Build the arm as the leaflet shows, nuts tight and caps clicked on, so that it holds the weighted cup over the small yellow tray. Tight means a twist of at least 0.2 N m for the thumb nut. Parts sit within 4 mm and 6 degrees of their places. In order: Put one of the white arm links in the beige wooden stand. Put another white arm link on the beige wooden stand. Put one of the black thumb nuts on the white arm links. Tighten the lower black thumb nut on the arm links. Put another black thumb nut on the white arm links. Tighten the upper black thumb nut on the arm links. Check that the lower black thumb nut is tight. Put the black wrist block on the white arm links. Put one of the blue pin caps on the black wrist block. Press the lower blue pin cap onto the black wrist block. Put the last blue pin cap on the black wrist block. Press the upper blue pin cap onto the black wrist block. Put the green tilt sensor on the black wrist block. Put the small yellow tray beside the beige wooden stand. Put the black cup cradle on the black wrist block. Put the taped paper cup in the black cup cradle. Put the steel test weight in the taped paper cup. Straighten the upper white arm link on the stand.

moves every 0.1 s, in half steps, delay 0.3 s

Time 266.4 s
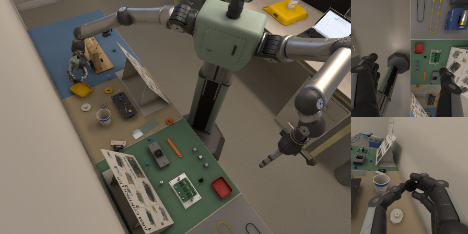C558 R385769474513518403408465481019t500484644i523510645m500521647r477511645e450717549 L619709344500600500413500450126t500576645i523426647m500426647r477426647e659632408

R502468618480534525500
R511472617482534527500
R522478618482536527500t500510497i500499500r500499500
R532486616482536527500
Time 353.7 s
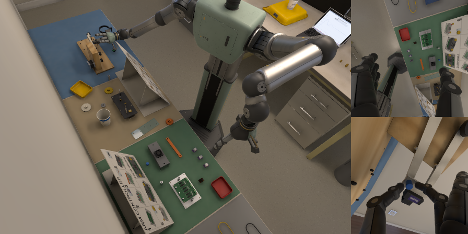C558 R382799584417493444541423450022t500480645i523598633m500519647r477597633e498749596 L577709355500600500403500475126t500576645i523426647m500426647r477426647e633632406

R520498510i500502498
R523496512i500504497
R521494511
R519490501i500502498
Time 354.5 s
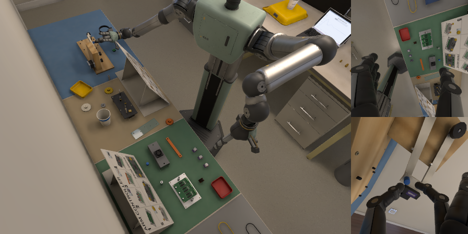C558 R387798585417493444540423450022t500480645i523603629m500519647r477603629e503748599 L577709355500600500403500475126t500576645i523426647m500426647r477426647e633632406

R498494495
R494498493
R492500492
R490498492t500499500
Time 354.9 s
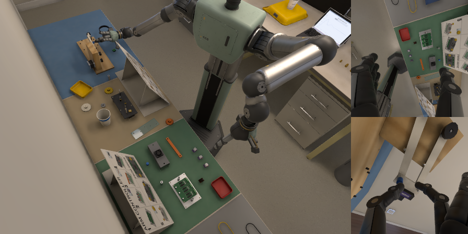C558 R388795583417493444540423450022t500480645i523602629m500519647r477603629e506746603 L578709355500600500403500475126t500576645i523426647m500426647r477426647e632632406

R489496489t500498501
Rt500497501
Rt500495502
R498494495
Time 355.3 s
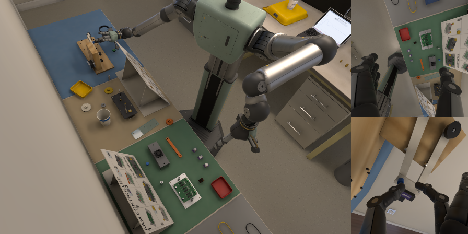C558 R387796583417493444540423450020t500482644i523602629m500519647r477603629e505747602 L578709355500600500403499475126t500576645i523426647m500426647r477426647e632632406

R503494499t500494502
R509496504t500494502
R515496506t500495502
R512498507
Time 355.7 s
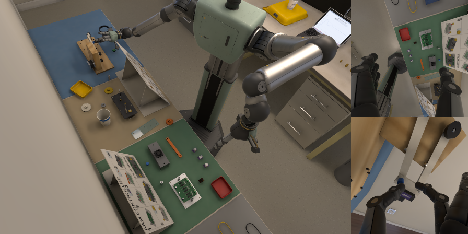C558 R387795583417493445540423450020t500481644i523602629m500519647r477603629e506747602 L578709355500600500403500475126t500576645i523426647m500426647r477426647e632632406

Rt500501500
Rt500502499
Rt500503499
hold
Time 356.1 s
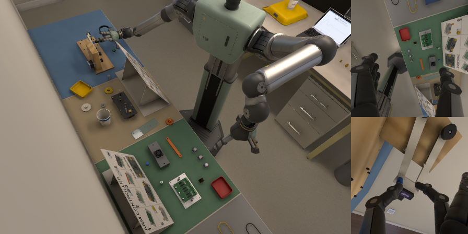C558 R388795583417493444540423450025t500476646i523602629m500519647r477603629e507746603 L577709355500600500403500474126t500576645i523426647m500426647r477426647e632632406

R498498495
R492498492
R490498492
R492498494
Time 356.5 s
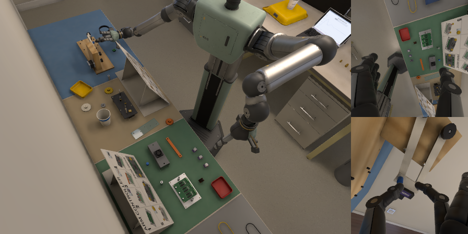C558 R388795584417493444540423450023t500479645i523602629m500519647r477603629e507746603 L577709355500600500403500475126t500576645i523426647m500426647r477426647e633632406

R485496489
R480494485
R483492484t500497502
Rt500496502
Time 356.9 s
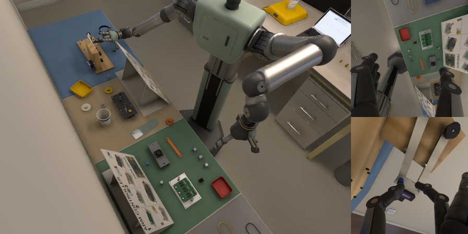C558 R387796583417493444540423450021t500481644i523602629m500519647r477603629e506747602 L578709355500600500403500475126t500576645i523426647m500426647r477426647e632632406

R497490492t500495503
R507490499t500494503
R513494505t500494503
R516496509t500495502
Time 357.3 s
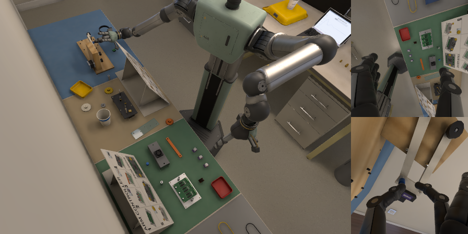C558 R386796583417494445539423450019t500483643i523602629m500519647r477603629e505747602 L578709356500600499403499475126t500576645i523426647m500426647r477426647e632632406

hold
Rt500501500
Rt500502499
R504498502t500503499
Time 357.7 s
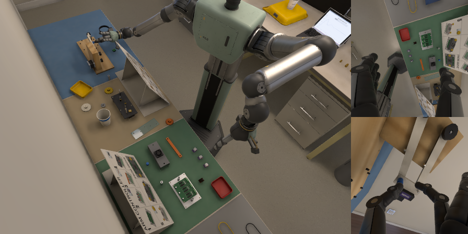C558 R388795583417493444540423450025t500477646i523602629m500519647r477603629e507746603 L577709355500600500403500474126t500576645i523426647m500426647r477426647e632632406

hold
hold
R522492509500498500500t500498499m500502499
R538482513501492503500m500503499
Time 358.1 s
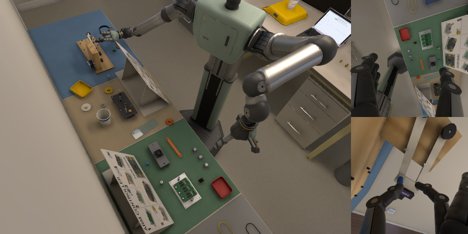C558 R388795584417493444541423450023t500478645i523602629m500519647r477603629e507746603 L577709355500600500403500475126t500576645i523426647m500426647r477426647e633632406

R539458495503480508500
R525430465504470512500
R517414442504460512500t500499500
R515414433502456510500
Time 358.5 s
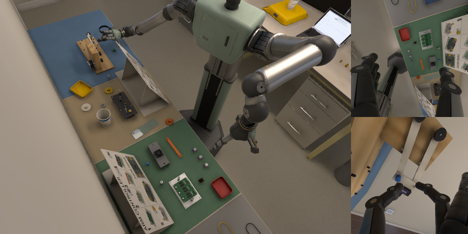C558 R393793585420492441543424452026t500477645i523602629m500521646r477603629e510745606 L577709355500600500403500475126t500576645i523426647m500426647r477426647e632632406

R511414422500452504500
R509422415497452497500
R505432405496454490500
R501444399495454481500
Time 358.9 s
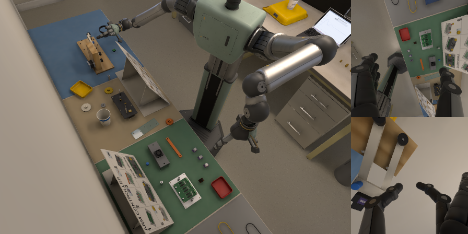C558 R397776572441488420561429465028t500477645i523602629m500522646r477603629e507735612 L577709355500600500403500475126t500576645i523426647m500426647r477426647e632632406

R497458393496456472500
R495470387497460464500
R495484387501464461500
R495492386503466460500
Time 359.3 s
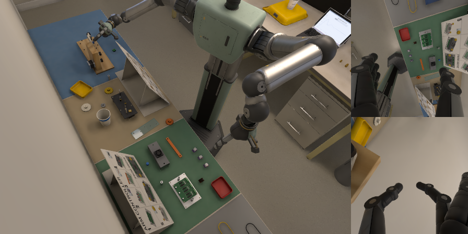C558 R398762550471490405561421490028t500476645i523602629m500522646r477603629e495725614 L577709355500600500403500475126t500576645i523426647m500426647r477426647e632632406

R498500391505470461500
R500506394509474463500
R504508402512478466500
R507510414514482471500
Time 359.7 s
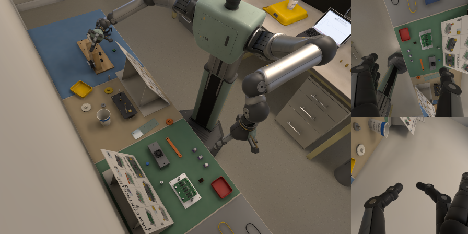C558 R397760525496495400536407503028t500476645i523602629m500522646r477603629e479721606 L577709355500600500403500475126t500576645i523426647m500426647r477426647e633632406

R509512420515482474500
R511510427514484476500
R513510432515486480500
R517512433516488483500
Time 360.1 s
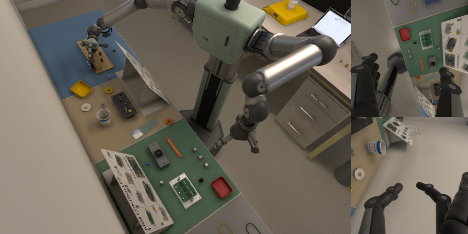C558 R398763504512502401512401499028t500476645i523602629m500522646r477603629e466719594 L577709355500600500403500475126t500576645i523426647m500426647r477426647e633632407

R519512432518488483500
R522514431522486483500
R525514430523486486500
R531514426525486487500
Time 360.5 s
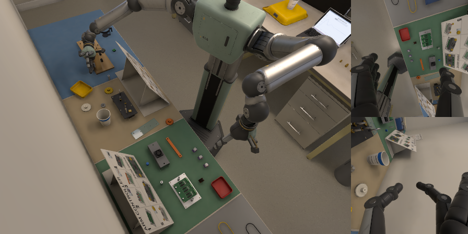C558 R400766489523510403497401489028t500476645i523602629m500522646r477603629e458718583 L577709355500600500403500475126t500576645i523426647m500426647r477426647e633632407

R538516423529486488500
R543516418532484490500
R554520412541482491500
R563522405547482496500
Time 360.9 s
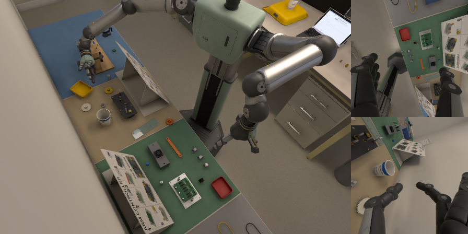C558 R406771473535523409487405471028t500476645i523602629m500522646r477603629e451714570 L577709355500600500403500475126t500576645i523426647m500426647r477426647e633632407

R574524405553482502500
R583524409558480507500
R591524416562482513500
R596524419563482522500
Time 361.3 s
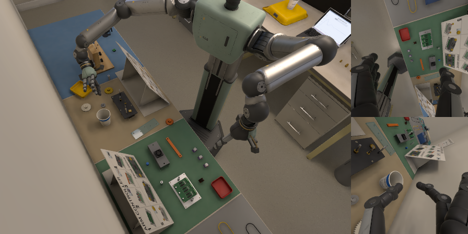C558 R417777454548547426488420442028t500476645i523602629m500522646r477603629e445709552 L577709355500600500403500475126t500576645i523426647m500426647r477426647e633632407

R601528427561482532500
R603530430559484540500
R602534432550486551500
R601538434540486560500
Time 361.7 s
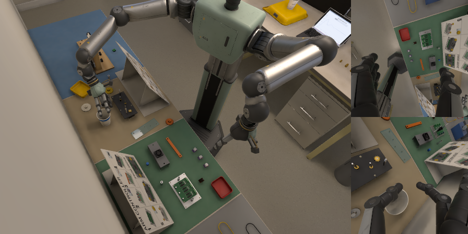C558 R436784437548579461506453412028t500476645i523602629m500522646r477603629e445701526 L577709355500600500403500475126t500576645i523426647m500426647r477426647e633632407

R580536447525488554500
R560528460513490542500e559500416
R532518481503494523500e534500454
R510506496499496508500
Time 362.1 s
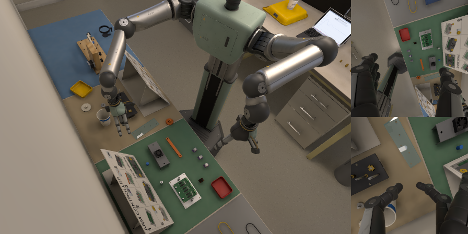C558 R456792423515599496526492404028t500476645i523602629m500522646r477603629e455697498 L578709355500600500403500475126t500576645i523426647m500426647r477426647e633632407

hold
R498500506500500500500
hold
R504498502
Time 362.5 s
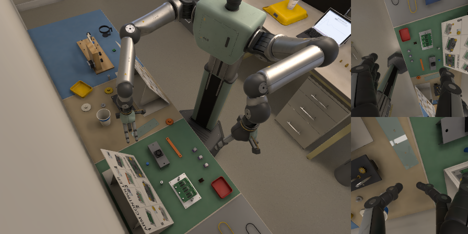C558 R461795418500600500530500405028t500476645i523602629m500522646r477603629e462696488 L578709355499600500403499475126t500576645i523426647m500426647r477426647e633632407

B500500501
B504502509
B510505525
B516509542
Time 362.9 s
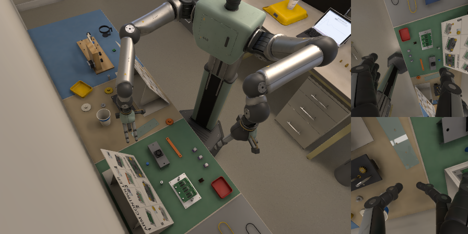C558 R461796419500600500530500405028t500476645i523602629m500522646r477603629e462696487 L578709355500600500403500475126t500576645i523426647m500426647r477426647e633632407

B520511554
B522513558
B522512555
B517510545
